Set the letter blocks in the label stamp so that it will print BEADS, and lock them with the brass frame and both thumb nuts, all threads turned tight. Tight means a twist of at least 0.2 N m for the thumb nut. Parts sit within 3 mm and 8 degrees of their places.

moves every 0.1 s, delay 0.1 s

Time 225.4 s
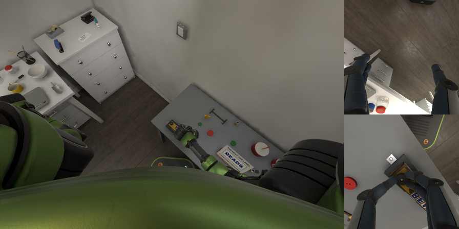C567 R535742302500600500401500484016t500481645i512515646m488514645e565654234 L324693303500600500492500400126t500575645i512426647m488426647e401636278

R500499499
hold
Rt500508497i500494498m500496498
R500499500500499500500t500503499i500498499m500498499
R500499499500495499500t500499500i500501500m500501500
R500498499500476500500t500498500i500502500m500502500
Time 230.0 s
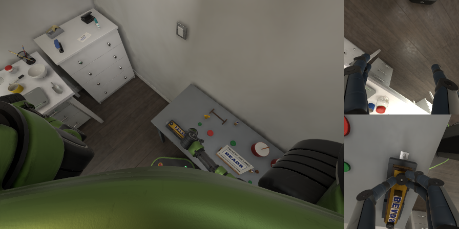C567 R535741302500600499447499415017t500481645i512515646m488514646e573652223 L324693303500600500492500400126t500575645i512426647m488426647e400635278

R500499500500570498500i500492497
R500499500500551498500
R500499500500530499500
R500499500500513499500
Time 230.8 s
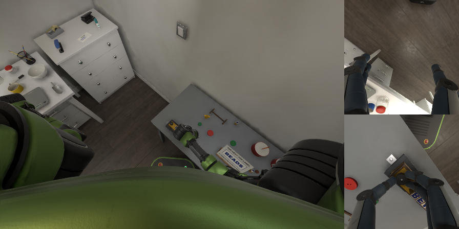C567 R535741302501600500401501484017t500481645i512515646m488514646e565654234 L324693303500600500492500400126t500575645i512426647m488426647e400636278

R501499499500495501500t500503499i500498499m500498499
R501498499500477501500t500499500i500501500m500501500
R501497499500456501500t500498500i500502500m500502500
R501497499500440500500t500497500i500503500m500503500
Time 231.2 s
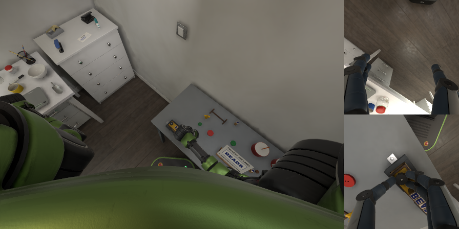C567 R535741302500600499404500472020t500479645i512517646m488515646e566654233 L324693303500600500492500400126t500575645i512426647m488426647e400635278

R501498499501432500500m500503500
R501499499501430500500i500503500m500503500
R502499499501430500500t500503501i500497501m500498501
R502500499501436500500
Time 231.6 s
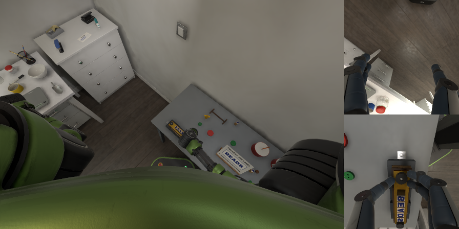C567 R535741302500600498448499415025t500477645i512520646m488518646e572652225 L324693303500600500492500400126t500575645i512426647m488426647e400636278

R501500499501444501500t500504500i500495500
R501501500502451501500t500502499i500499499m500500499
R501501501502467501500t500506497i500496498m500497498
R501500501502484501500t500511496i500493497m500493497
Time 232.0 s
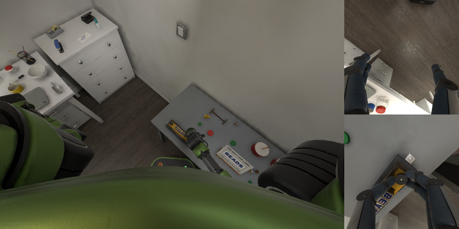C567 R535741302501600498507498400020t500479646i512516647m488516646e574650216 L324693303500600500492500400126t500575645i512426647m488426647e400635278

R501500500501507501500t500512495i500491496m500491497
R501499499501526501500t500511496
R501499499501540500500i500491497
R501499500501552500500
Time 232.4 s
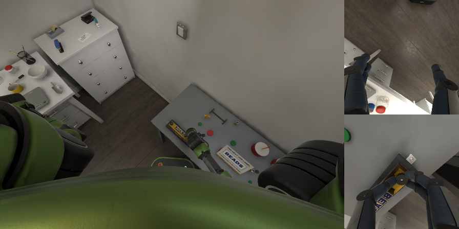C567 R535742302500600499500499400017t500481644i512515646m488515646e574650216 L324693303500600500492500400126t500575645i512426647m488426647e400635278

R501499500501559499500
R501499500501547499500
hold
R501499500501512499500
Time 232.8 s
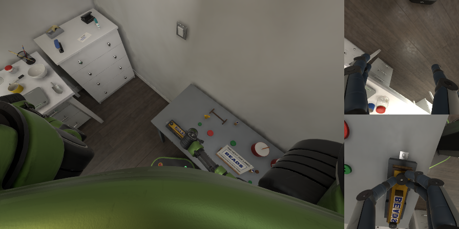C567 R535742302500600499448499415016t500481644i512515646m488515646e573652222 L324693303500600500492500400126t500575645i512426647m488426647e400635278

hold
hold
hold
hold
R501499499500503500500t500518493i500486495m500486495
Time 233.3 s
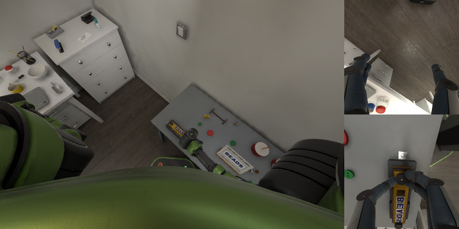C567 R535741302500600500442500418016t500481644i512515646m488515646e573652224 L324693303500600500492500400126t500575645i512426647m488426647e400635278

R501499499500507500500t500526487i500479491m500479491
R500500499500513500500t500526486
R500500499500518500500t500526486i500478490m500479490
R501499499501522500500t500526487
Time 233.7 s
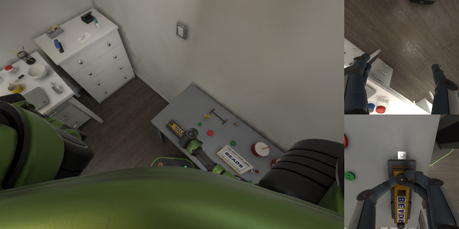C567 R535742302500600500437500422015t500483644i512515646m488514645e572653225 L324693303500600500492500400126t500575645i512426647m488426647e400635278

R501499499501523500500
R501499499500524500500
R500499499500523500500
R501499499500517500500
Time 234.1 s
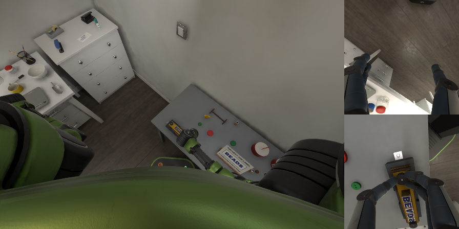C567 R535742302500600500420500440014t500483644i512515646m488514645e570653228 L324693303500600500492500400126t500575645i512426647m488426647e400635278

hold
hold
hold
hold
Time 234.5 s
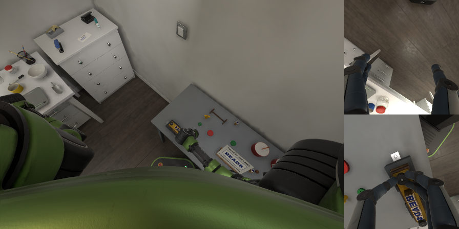C567 R535742302500600500412500452014t500483644i512515646m488514645e569654230 L324693303500600500492500400126t500575645i512426647m488426647e400635278

R500499499500503500500
R500499499500506499500
R500499499500511499500
R500499499500514500500
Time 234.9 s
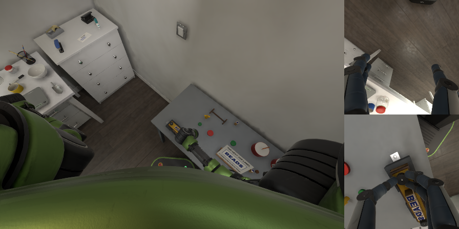C567 R535742302500600500411500455014t500483644i512515646m488514645e568654230 L324693303500600500492500400126t500575645i512426647m488426647e400635278

R501499500500516500500
R501500500501517500500
R501500500501518500500
R500499499500517500500
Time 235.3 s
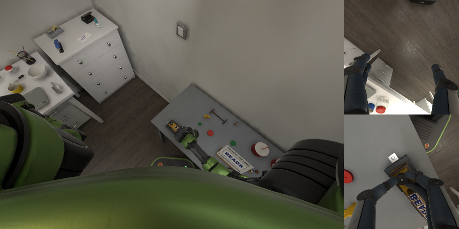C567 R535742302500600500404500471014t500483644i512515646m488513645e566654232 L324693303500600500492500400126t500575645i512426647m488426647e400635278

R500499499500513500500
hold
hold
hold
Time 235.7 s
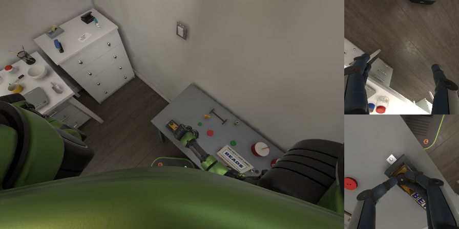C567 R535742302500600500401500484014t500483644i512515646m488513645e565654234 L324693303500600500492500400126t500575645i512426647m488426647e400635278

hold
R500499500500499500500t500519492i500483493m500484493
R500499500500495500500t500507498i500494498m500494498
R500498500500476500500t500499500i500501500m500501500
R500497499500456500500t500499499i500502500m500502500
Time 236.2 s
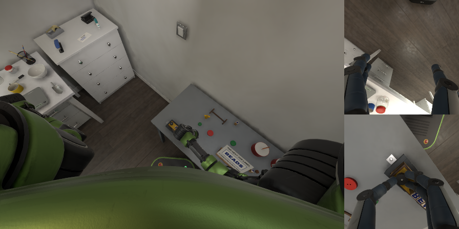C567 R535742302500600500401500483015t500482644i512515646m488513645e565654234 L324693303500600500492500400126t500575645i512426647m488426647e400635278

R501498499500440500500t500498499i500503500m500503500
R501500499500437500500t500500501i500499500m500501500
R502500499501453500500t500505500i500495499m500497500
Rt500510498i500491498m500493499
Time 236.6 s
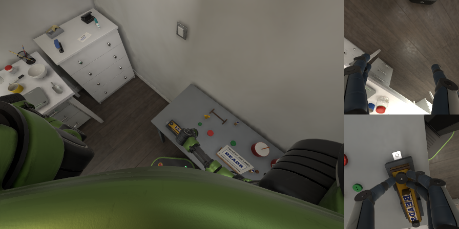C567 R535741302500600499424499435021t500479644i512518646m488516646e570653227 L324693303500600500492500400126t500575645i512426647m488426647e400636278

R501500499501491500500t500512496i500490497m500491498
R501500499501499500500t500508497i500491497m500493498
Rt500510496i500490496m500492497
Ri500489496
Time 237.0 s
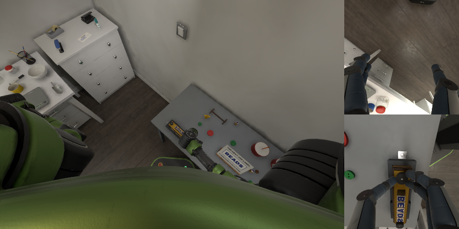C567 R535741302501600500440500420017t500481645i512517646m488514646e573652225 L324693303500600500492500400126t500575645i512426647m488426647e400635278

Rm500492497
hold
hold
R501500499500503500500t500518492i500484494m500486494
R501500499500506500500t500526487i500477490m500479490
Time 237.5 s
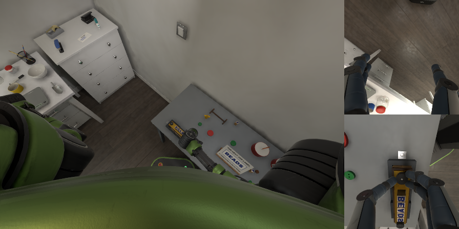C567 R535741302500600500440500420017t500482644i512516646m488514646e573652225 L324693303500600500492500400126t500575645i512426647m488426647e400635278

R501500499500511500500t500526487
R501500499500515500500t500526487i500477490
R501500499500518500500
R501500498500519500500
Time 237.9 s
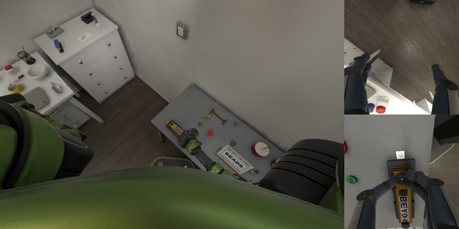C567 R535741302500600500430500428015t500483644i512515646m488513645e572653226 L324693303500600500492500400126t500575645i512426647m488426647e400635278

R501500499500520500500
R501500499500520500500
R501500499500520500500
R501500499501519500500
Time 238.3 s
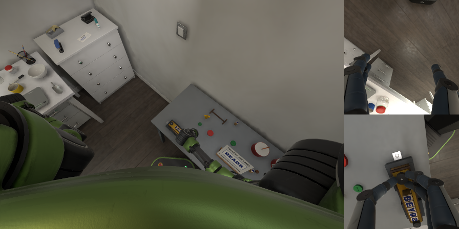C567 R535741302500600500417500445014t500483644i512515646m488512645e570653228 L324693303500600500492500400126t500575645i512426647m488426647e400635278

R501499499501514500500
hold
hold
hold
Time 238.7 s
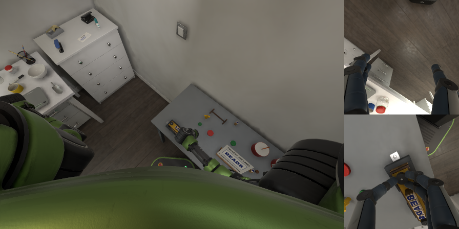C567 R535741302500600500410500457014t500483644i512515646m488512645e568654230 L324693303500600500492500400126t500575645i512426647m488426647e400636278

hold
R501500499500504499500
R501500499499507499500
R500500499500512499500
R501500499500516500500
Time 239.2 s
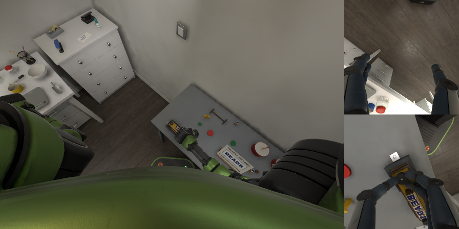C567 R535741302501600500408501460014t500483644i512515646m488512645e568654231 L324693303500600500492500400126t500575645i512426647m488426647e400636278

R501500498500519500500
R501500498500520500500
R500500498500515500500
hold
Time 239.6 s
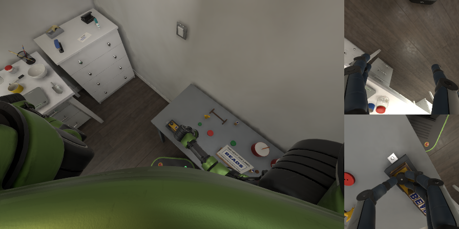C567 R535741302501600500403501477014t500482644i512515646m488512645e566654233 L324693303500600500492500400126t500575645i512426647m488426647e400635278

hold
R501500499
hold
hold
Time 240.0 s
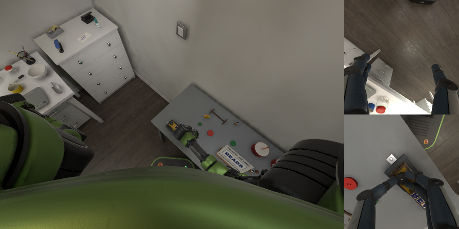C567 R535741302501600500401500484014t500482644i512515646m488512645e565654234 L324693303500600500492500400126t500575645i512426647m488426647e400636278

Rt500520491i500483493m500485493
Rt500507498i500494498m500495498
Rt500499500i500501500m500501500
Rt500498500i500502500m500502500
Rt500497500i500503500m500503500
Ri500503500
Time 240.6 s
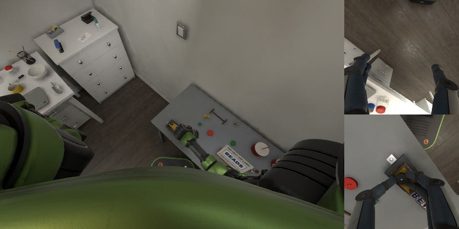C567 R535741302501600500401501484019t500479644i512517646m488515645e565654234 L324693303500600500492500400126t500575645i512426647m488426647e401635278

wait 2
R500498499t500502500
R500490499
R500479498500499500500t500498500i500505500m500506500
R497460495500494500500t500487501i500513501m500515501
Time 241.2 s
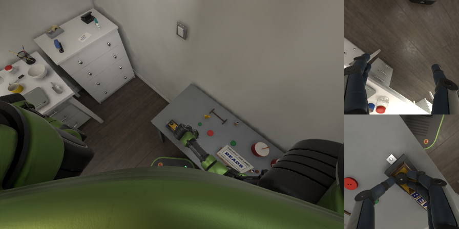C567 R535741302501600500401501485022t500479644i512519646m488516645e565654234 L324693303500600500492500400126t500575645i512426647m488426647e401636278

R493444490500487500500m500515501
R485435483500475500500i500509500
R479435476500466500500
R479446476500468500500
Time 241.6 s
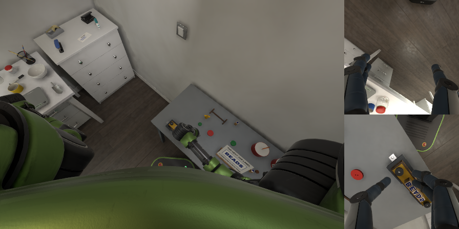C567 R533726300501600500404501473046t500467645i512531647m488530646e570654229 L324693303500600500492500400126t500575645i512426647m488426647e401636278

R483460480500476500500
R490476488m500501500
hold
hold
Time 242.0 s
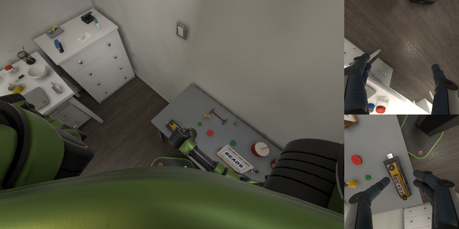C567 R527711294501600500416501446049t500466645i512533646m488532646e576652227 L324693303500600500492500400126t500575645i512426647m488426647e400635278

hold
hold
hold
hold
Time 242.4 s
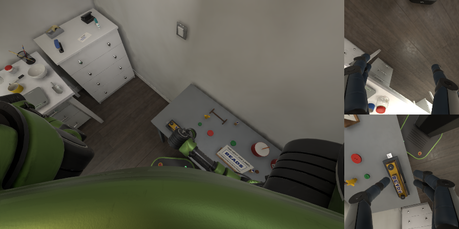C567 R526710293501600500417501445049t500466645i512533646m488533646e577652227 L324693303500600500492500400126t500575645i512426647m488426647e400635278

hold
hold
hold
hold
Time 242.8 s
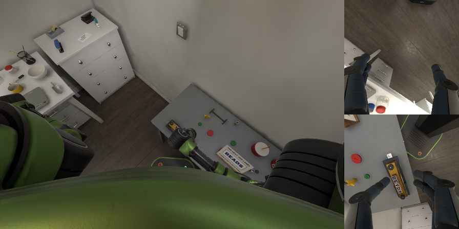C567 R526710293501600500417501445049t500466645i512533646m488533646e577652227 L324693303500600500492500400126t500575645i512426647m488426647e400635278

hold
hold
hold
hold
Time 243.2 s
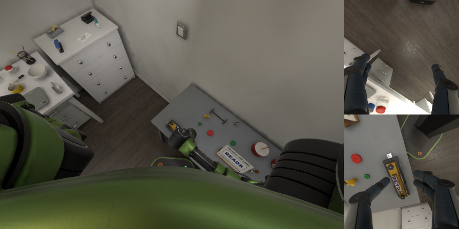C567 R526710293501600500417501445049t500466645i512533646m488533646e577652227 L324693303500600500492500400126t500575645i512426647m488426647e400635278

done
